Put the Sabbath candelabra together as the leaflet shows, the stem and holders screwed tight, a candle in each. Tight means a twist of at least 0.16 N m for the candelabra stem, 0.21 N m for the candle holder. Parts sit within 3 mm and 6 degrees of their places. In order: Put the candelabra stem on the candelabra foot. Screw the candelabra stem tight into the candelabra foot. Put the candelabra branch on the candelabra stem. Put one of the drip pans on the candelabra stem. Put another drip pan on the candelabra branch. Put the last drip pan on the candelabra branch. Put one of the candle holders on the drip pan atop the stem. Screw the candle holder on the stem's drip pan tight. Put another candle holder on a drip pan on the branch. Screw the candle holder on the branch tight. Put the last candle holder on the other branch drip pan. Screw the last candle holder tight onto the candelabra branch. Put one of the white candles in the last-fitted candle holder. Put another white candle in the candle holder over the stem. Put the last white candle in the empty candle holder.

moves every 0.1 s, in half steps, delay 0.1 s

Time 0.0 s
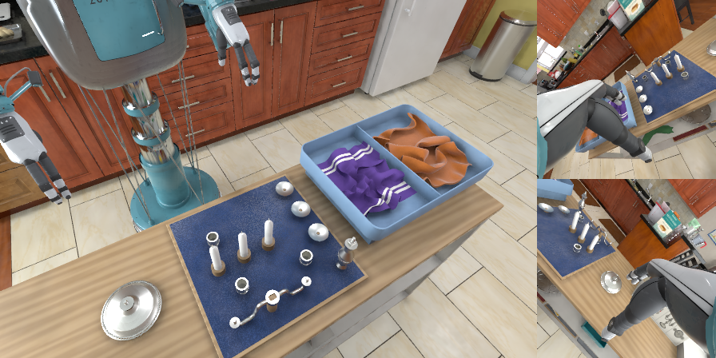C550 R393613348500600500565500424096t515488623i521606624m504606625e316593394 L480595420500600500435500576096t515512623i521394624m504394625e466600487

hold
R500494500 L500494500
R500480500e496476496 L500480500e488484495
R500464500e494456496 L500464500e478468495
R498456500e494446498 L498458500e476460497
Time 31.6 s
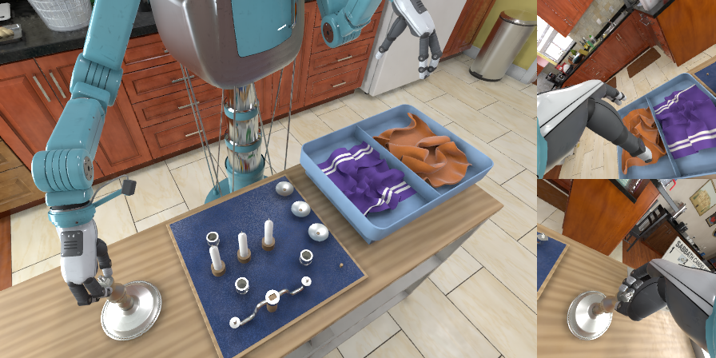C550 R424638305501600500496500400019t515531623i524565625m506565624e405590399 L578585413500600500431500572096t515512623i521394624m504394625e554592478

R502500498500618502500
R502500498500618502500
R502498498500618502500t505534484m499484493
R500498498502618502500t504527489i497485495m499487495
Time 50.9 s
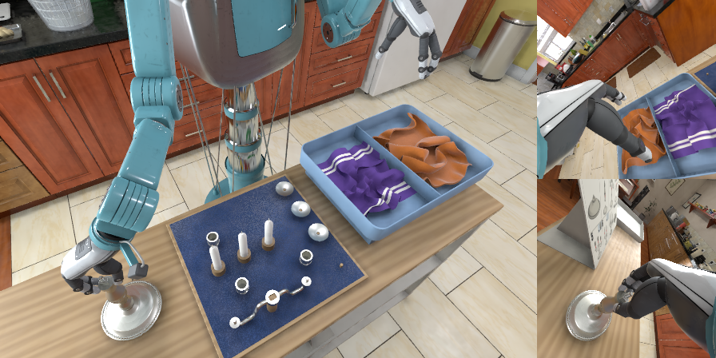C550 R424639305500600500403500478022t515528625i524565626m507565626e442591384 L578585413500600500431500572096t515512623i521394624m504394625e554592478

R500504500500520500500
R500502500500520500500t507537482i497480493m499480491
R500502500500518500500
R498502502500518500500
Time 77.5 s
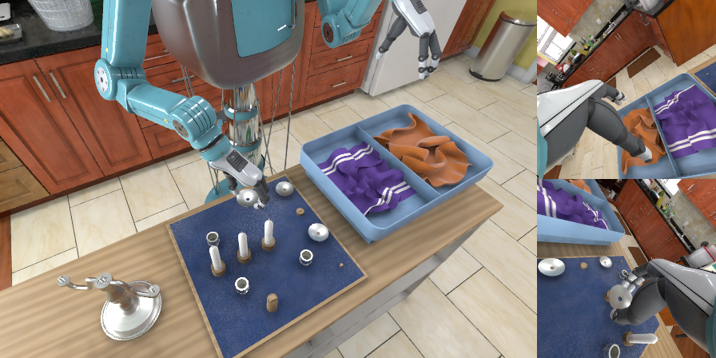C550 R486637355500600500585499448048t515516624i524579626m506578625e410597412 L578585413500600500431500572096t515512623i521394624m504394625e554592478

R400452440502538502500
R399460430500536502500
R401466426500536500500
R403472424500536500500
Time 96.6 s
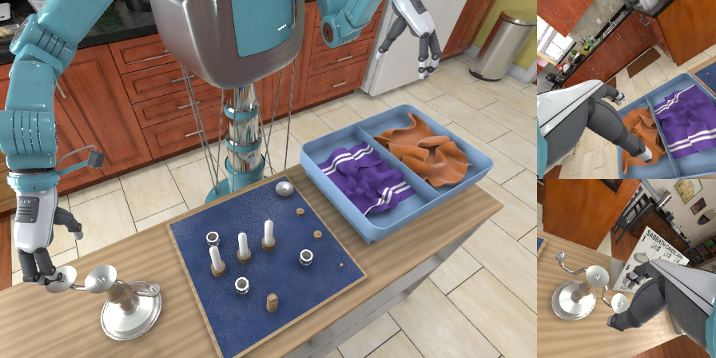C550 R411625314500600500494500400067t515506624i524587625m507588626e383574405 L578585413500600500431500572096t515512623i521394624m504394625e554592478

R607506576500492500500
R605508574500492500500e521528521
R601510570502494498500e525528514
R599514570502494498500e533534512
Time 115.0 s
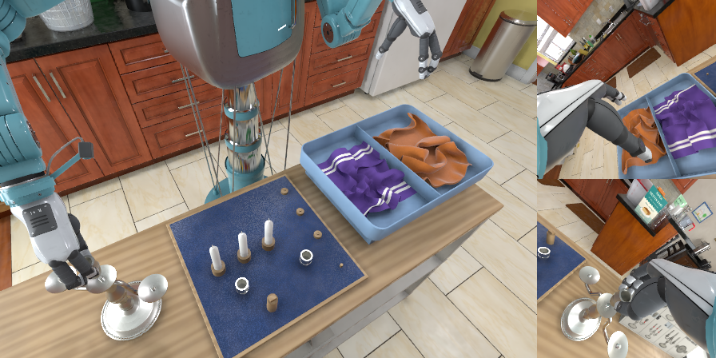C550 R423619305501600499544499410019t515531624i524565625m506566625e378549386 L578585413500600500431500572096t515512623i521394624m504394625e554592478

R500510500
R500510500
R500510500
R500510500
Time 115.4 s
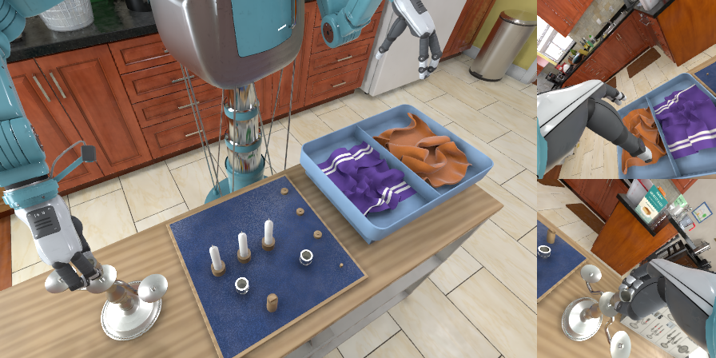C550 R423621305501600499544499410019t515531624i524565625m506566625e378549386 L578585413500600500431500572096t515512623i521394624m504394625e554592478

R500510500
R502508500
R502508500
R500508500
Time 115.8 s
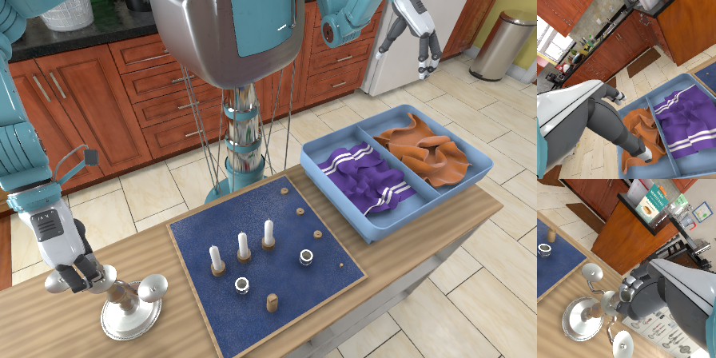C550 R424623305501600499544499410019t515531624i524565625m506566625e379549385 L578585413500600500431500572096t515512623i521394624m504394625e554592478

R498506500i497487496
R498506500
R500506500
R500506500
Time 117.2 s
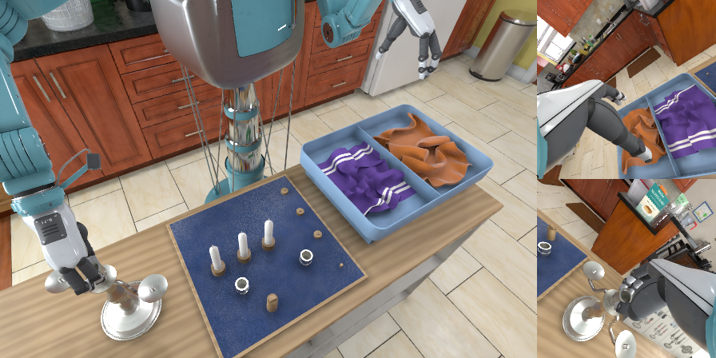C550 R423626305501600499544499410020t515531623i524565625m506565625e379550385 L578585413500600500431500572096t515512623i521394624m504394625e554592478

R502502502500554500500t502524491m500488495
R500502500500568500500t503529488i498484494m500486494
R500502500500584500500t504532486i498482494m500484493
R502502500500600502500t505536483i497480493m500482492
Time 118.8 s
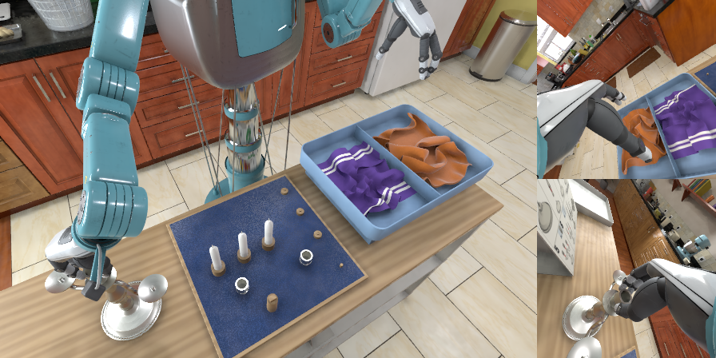C550 R424626304499600500400499509024t514528624i525567625m506568625e427577369 L578586413500600500431500572096t515512623i521394624m504394625e554592478

R498500502500382500500t501492500i499507500m500506500
R498500500502380498500t501493500i500504500m500504500
R498500500502380498500t501496500i499502500e385450549
R500500500500380498500t501500500
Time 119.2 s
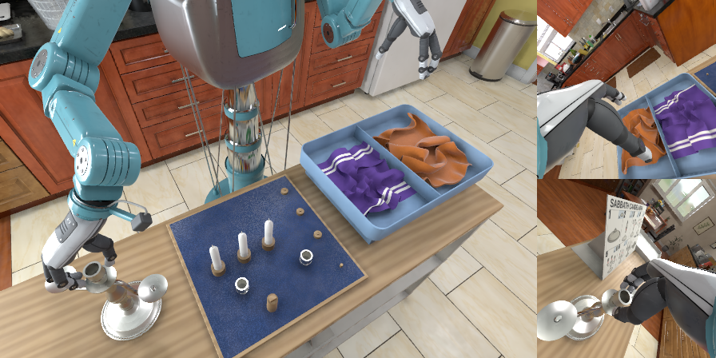C550 R423626305499600501427500432037t515520624i524572625m506573625e402577381 L578585413500600500431500572096t515512623i521394624m504394625e554592477

R502498500500380498500i500501500
R500498500502380498500
R500498500500390498500
R500496498498414496500
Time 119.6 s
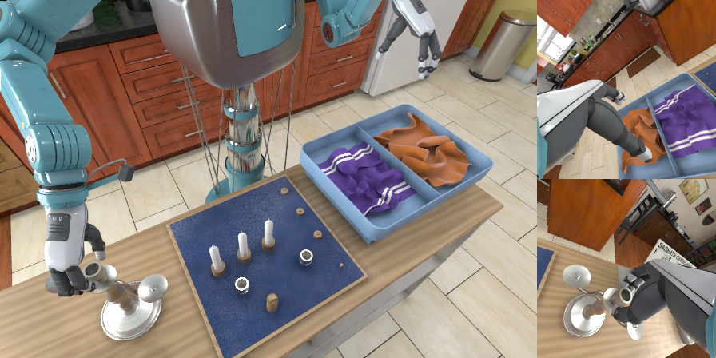C550 R423626305499600502504502400037t515521624i524573625m506573625e384563388 L578585413500600500431500572096t515512623i521394624m504394625e554592478

R500496496500432498500
R498498496500438498500
R498500496500440498500t500504500i500496500m500495500
R498500496500440500500t500510500i500490500m500490500
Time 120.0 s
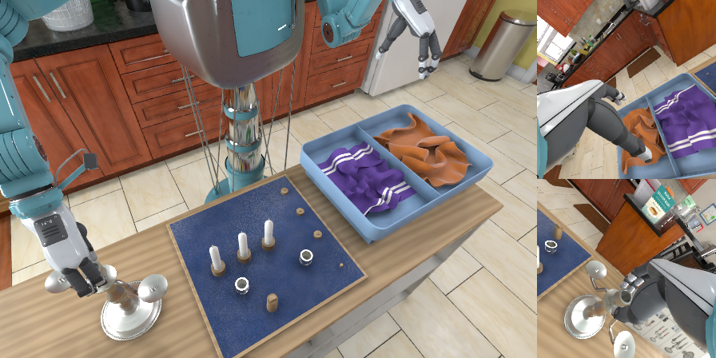C550 R423626305499600501553501415037t515521624i524573625m506573625e380550384 L578585413500600500431500572096t515512623i521394624m504394625e554592478

R500498498500440500500t500503500i499499500m500499500
R500498500500440498500t501516496i499493498m500493497
R500500500500436498500t503527490i498487496m499488494e534526474
R502500500500434500500t504536484i498481494m499482492
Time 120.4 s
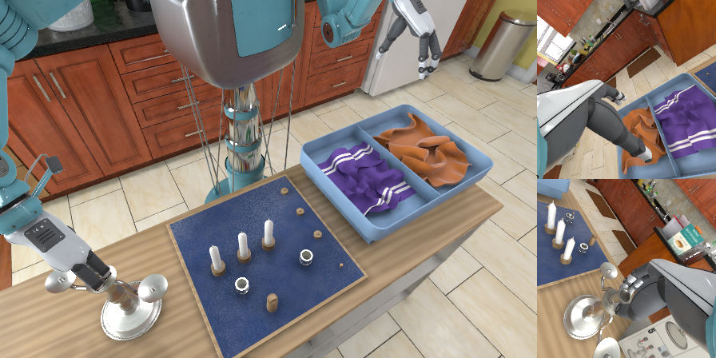C550 R423626305500600501584501445023t516530623i524568624m506567624e384553381 L578585413500600500431500572096t515512623i521394624m504394625e554592478

R502500498500432500500t503533485
R502498500500444500500t504534484i497481494m500482493
R502498500500492500500t504535484i497481494
R502500502500540502500e462500534
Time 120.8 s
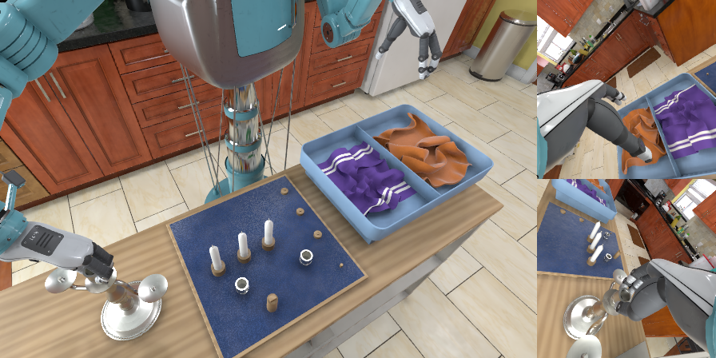C550 R423626304500600501599500483020t516531623i524566625m506565624e394558372 L578585413500600500431500572096t515512623i521394624m504394625e554591478

R500500504500564502500t504536483e451512553
R500500502498572502500e454510559
R500500500498576502500
R500502502500578500500t507535484i497484494e466492538
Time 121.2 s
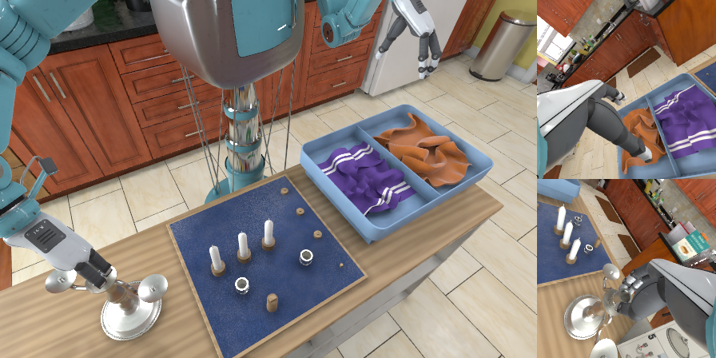C550 R423626305499600501585501447019t514531623i524565625m506565625e386559381 L578585413500600500431500572096t515512623i521394624m504394625e554592478

R502502502500578498500e487526541
R502502502500580500500t507533484m499483492e503552542
R502502500500582500500
R502502500500594500500
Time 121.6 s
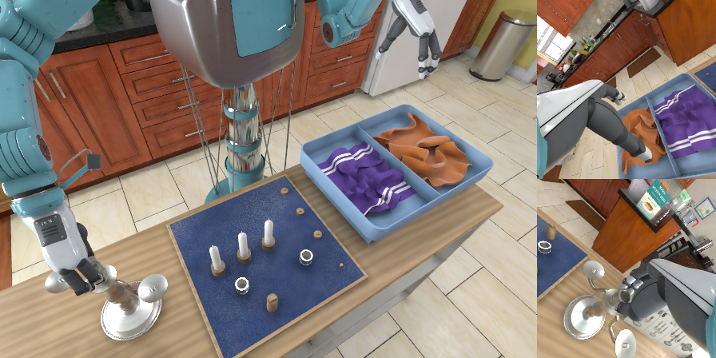C550 R423626305500600501543501410020t514531623i524565625m506565625e382563390 L578585413500600500431500572096t515512623i521394624m504394625e554591478

R502502500500608502500
R502502498498618502500t506535484i497483494
R500502498498620502500
R500502498500620502500
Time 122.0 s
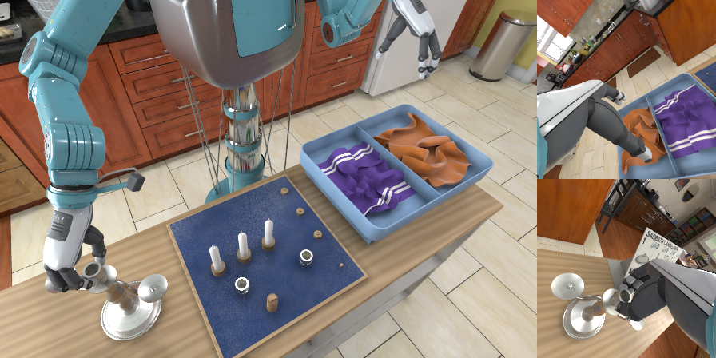C550 R424626305500600500460500408020t515531623i524565625m506565624e392577391 L578585414500600500431500572096t515512623i521394624m504394625e554592478

R500502498502620502500
R500502498502620502500
R500502498500618502500t506531487i497485495m499485494
R500502498500616502500t503515495i499493498m500493497
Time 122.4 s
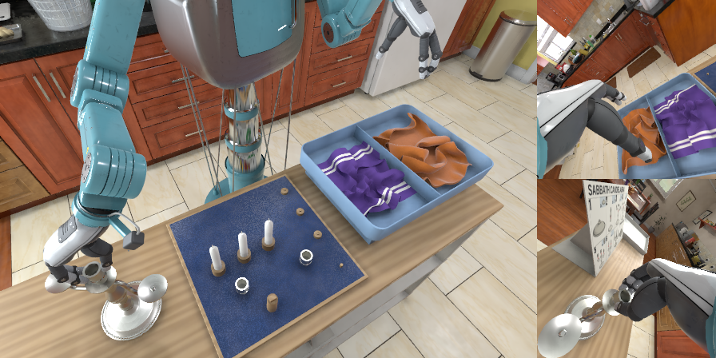C550 R424626305500600500404500472019t514530623i524565625m506565624e416584381 L578585414500600500431500572096t515512623i521394624m504394625e554592478

R500500500502614500500t501500500i500501500m501500500
R500500500502556500500t500499500m501501500
R500502500502464502500t501499500i500502500m500502500e469514520
R498500500500402500500t501499500i500502500m500502500
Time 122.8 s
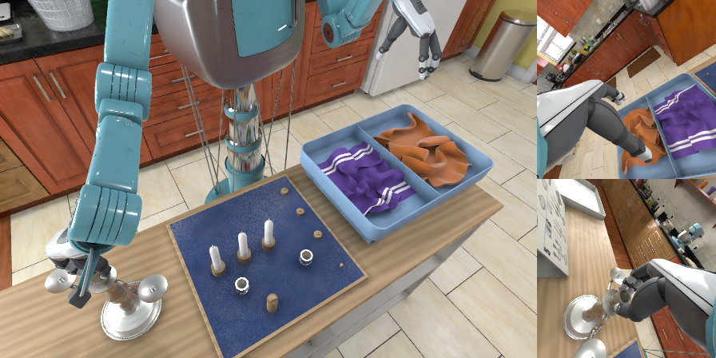C550 R424626304500600500403500525024t514528624i524566625m506566625e434578369 L578586413500600500431500572096t515512623i521394624m504394625e554592478

R500500504502384500500t501498500i500504500m500504500
R500500504502380500500t500493500i500506500m500506500
R500500502502380500500t500493500e380490562
R500500502502380500500t500496500
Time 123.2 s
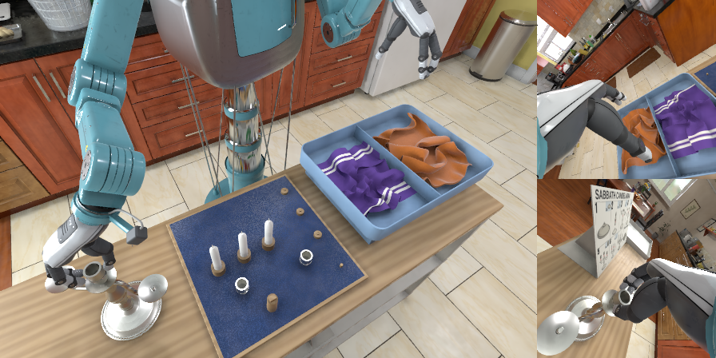C550 R424626305499600500416499445033t515523624i524571625m506571625e414585382 L578585413500600500431500572096t515512623i521394624m504394625e554591478

R500500502502380498500i500501501m500501501
R500500500502380498500
R500500500502380498500
R500500500500390498500t500500501
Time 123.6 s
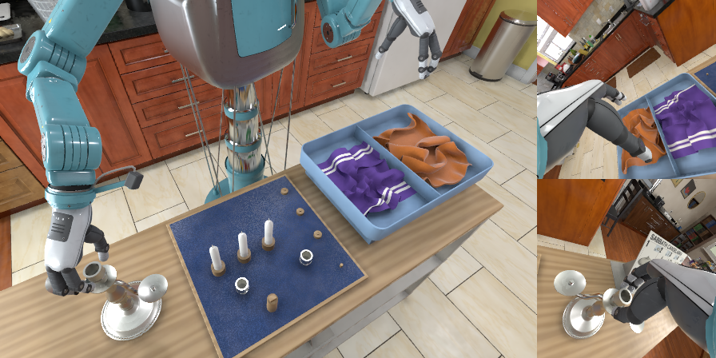C550 R424626305499600501487501401038t515520624i524573626m506573626e392576392 L578585413500600500431500572096t515512623i521394624m504394625e554592478

R500498498500406498500
R498498496500416498500i500498500m500499500
R498498496500420498500t500506500i500494500m500493500
R498498496500424498500t500511500m500494500
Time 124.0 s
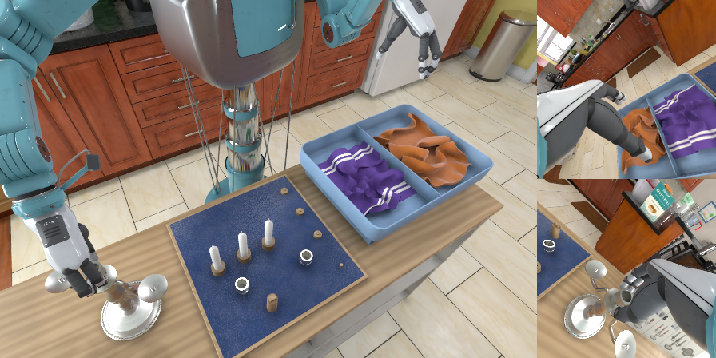C550 R423626305499600501553501415037t515520625i524572626m506573626e382562389 L578585413500600500431500572096t515512623i521394624m504394625e554592478

R498498496500424498500t500506500i500494500m500494500
R500496496500424498500t500505500i500494500m500499500
R502498498500426498500t500507498i499495499m500496498
R500500500500428500500t502523492i498488496m500489495
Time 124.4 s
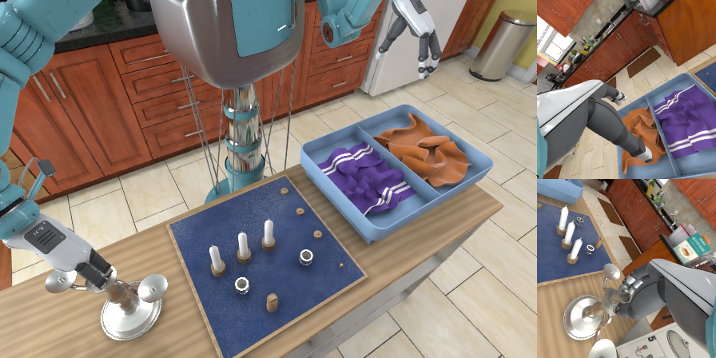C550 R423626305500600501586501449024t515527625i524567626m506567626e387561381 L578585413500600500431500572096t515512623i521394624m504394625e554592478

R498498500500436500500t504536484i497482493m499483492
R500496498500462500500t504537482i497480492m499482492
Rt504538482i497479492m499481492
Rt503537482
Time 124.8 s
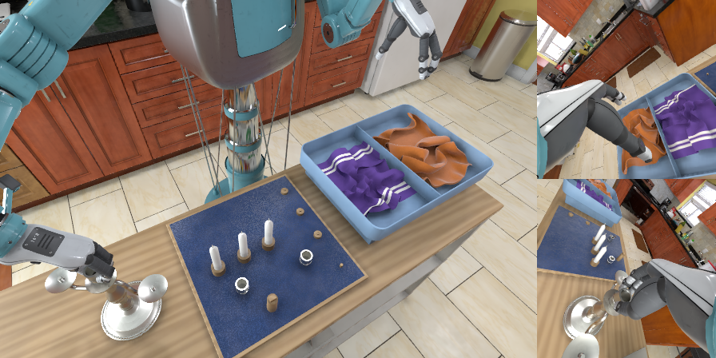C550 R423626304500600501599500490019t516531624i524565625m506564624e398561371 L578585413500600500431500572096t515512623i521394624m504394625e554592478

Rt503535484i497480493m500483493
Rt502531486i497483494m500485493
Rt501527489i497485495m500487495
R500494500t500523492i497488496m500489496
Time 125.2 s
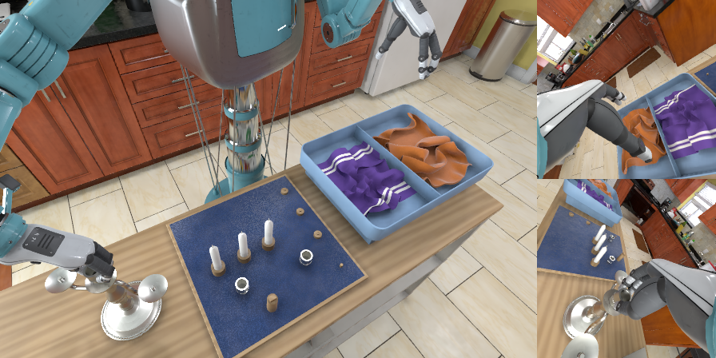C550 R423626304500600501599500490019t516531624i525565625m506564625e398561371 L578585413500600500431500572096t515512623i521394624m504394625e554592478

Rt500520493i497489497m500491497
Rt500517494i498490497m500492497
Rt500516495i498491497m500493497
hold
Rt500520493i498489496m500491496
R500496500500520500500t501524491i498487496m499489495
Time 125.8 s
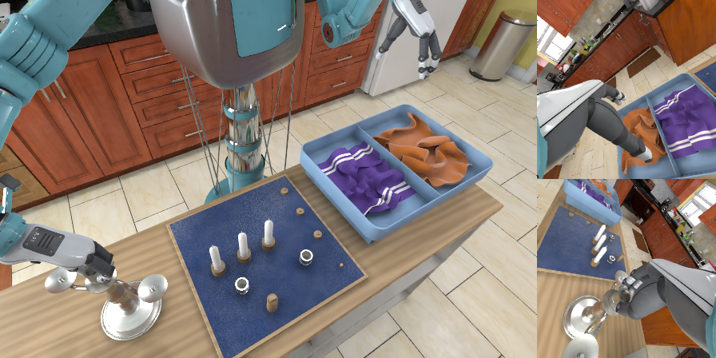C550 R423626304500600501599500490021t516530624i524565625m506565625e398561371 L578585413500600500431500572096t515512623i521394624m504394625e554592478

R502496500500550500500t501527490i498485496m499488495e461522551
R500494502500568500500t502529488i497485495m499487494e460540569
R498494500498578500500
R500496500498586502500t503528489m500487495e470536570
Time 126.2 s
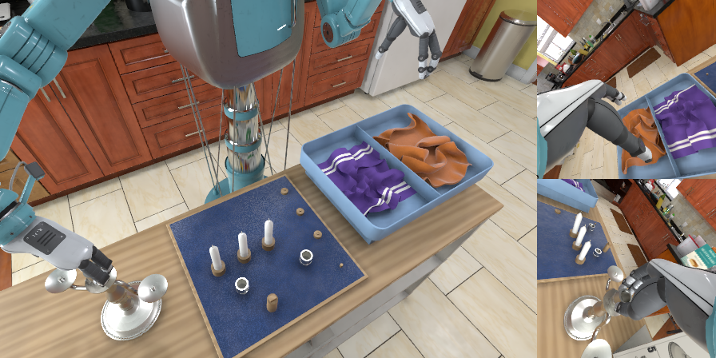C550 R423626305500600501592500461019t514530624i524564626m506564625e392566380 L578585413500600500431500572096t515512623i521394624m504394625e554591478

R502494502498592500500t503526490i498486495m500488495e486542563
R500494500500598500500
R500496500500598500500t502524491i498487496m500489496e516546537
R500496500498604500500t502523492i498488496
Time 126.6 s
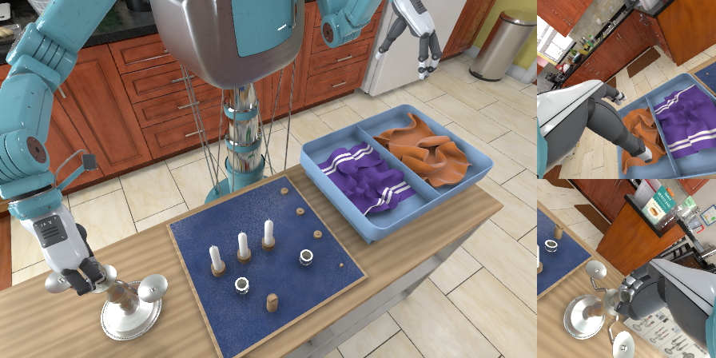C550 R423626305499600501541501409019t515530624i524565625m506564625e388573393 L578585413500600500431500572096t515512623i521394624m504394625e554592478

R500496500498612500500t502522492m500490496
R500496500498618500500t502521493i498489496
R500496500500620502500t502520493m500491496
R500496498500620502500
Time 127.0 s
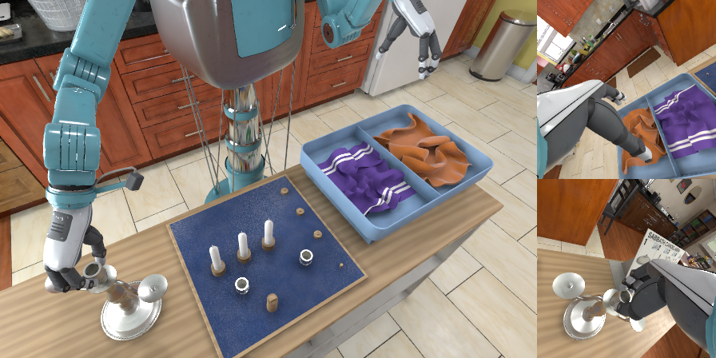C550 R424626305501600500462500408020t514530624i525565625m506565625e401586395 L578585413500600500431500572096t515512623i521394624m504394625e554592477

R500496498500620502500i498489497
R500494500500618502500t503523492i498488497m500490496
R500496498500618502500t503525491i497488496m500489496
R500496498502616502500t502512497i498494498m500495498
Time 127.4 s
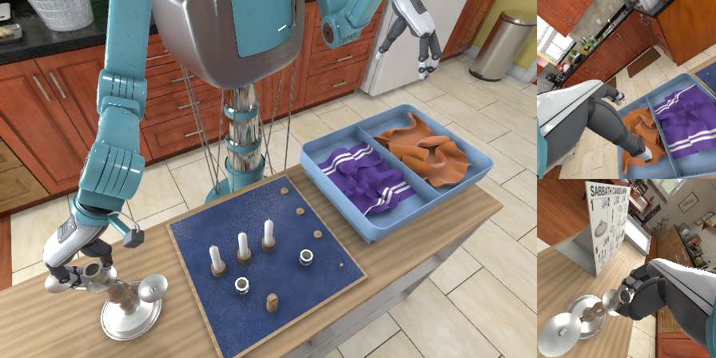C550 R424626305501600500405501469020t514530624i525564625m506564625e424590384 L578585413500600500431500572096t515512623i521394624m504394625e554592477

R500496498502614502500t501500500i500501500m499500500
R500496500502564502500t501499500m500501500
R500496502500476502500t501498500i500502500m500501500e479514517
R498500504500410502500t500498500i500502499m500501499
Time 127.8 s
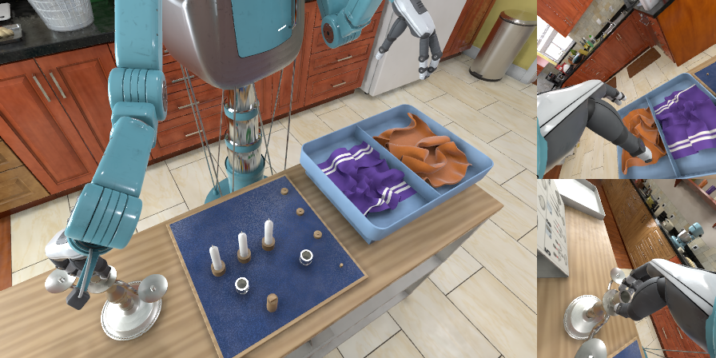C550 R424625304500600500404500527024t514528624i525566626m506567626e440580370 L578586413500600500431500572096t515512623i521394624m504394625e554592477

R498502504502386500500t500497499i500503499m500502499
R500502502502382500500t500493500i500506500m501507500
R500502500500380500500t501493500m501505500e388516571
R498502502500380498500t501496500
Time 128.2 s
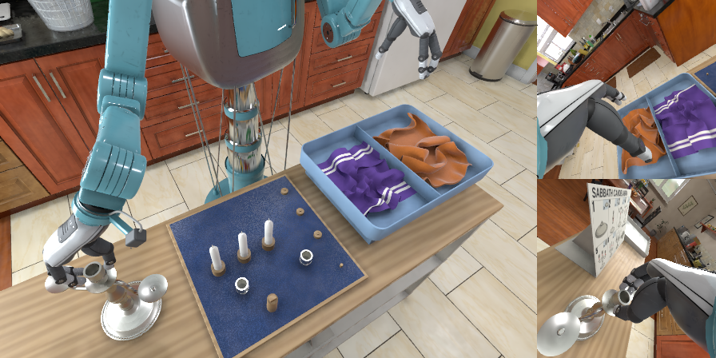C550 R424625305499600500414499448033t514523624i525570625m506571625e424590384 L578586413500600500431500572096t515512623i521394624m504394625e554592478

R498500502502382498500t501499500i499501500m500501500
R498500500502382498500
R498500498500380498500
R496498498500384498500
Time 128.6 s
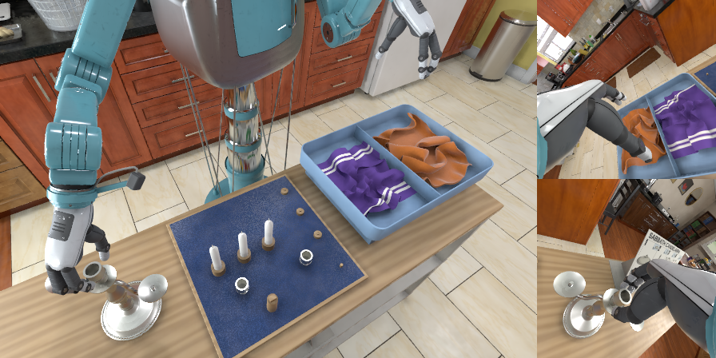C550 R424626305499600501484501401037t515520624i524572625m506573625e401586395 L578585413500600500431500572096t515512623i521394624m504394625e554592478

R496498496500394498500
R498498496500400496500t500503500i500498500m500498500
R498498496500404496500t500508500i500492500m500492500
R496498494500406498500t500503500i500499500m500499500
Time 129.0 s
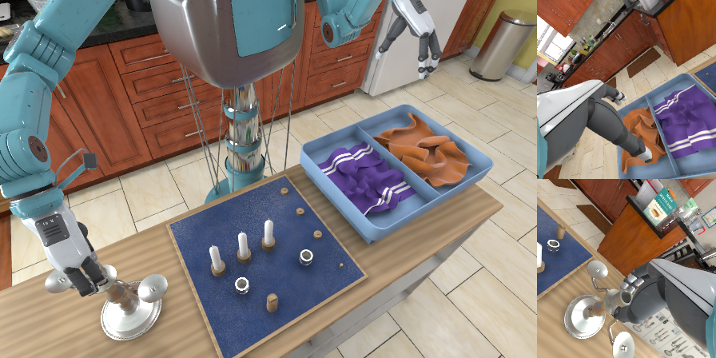C550 R424626305498600501551501414037t515521624i524572625m506573625e388572392 L578585413500600500431500572096t515512623i521394624m504394625e554592478

R496498494500408498500t501516497i499493499m500493498
R498498496502412498500t500502500i500497500m500501500
R500498498500416498500t500499500
R502498498500466500500t500509498i500496499m500496499e534504472
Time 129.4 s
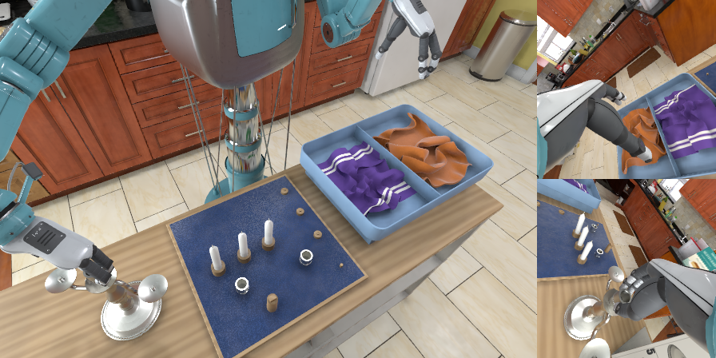C550 R423626305500600501596501471025t516528624i523567625m506568625e393566379 L578585413500600500431500572096t515512623i521394624m504394625e554592478

R500500500500536500500t502526491i499488496m499488496
R498500502500580502500t504540481i498482493m499481492e456536573
R500500504500596500500t506538482m499485494e467544580
R500500502500602500500t507538482i497480493m500483493e487550577
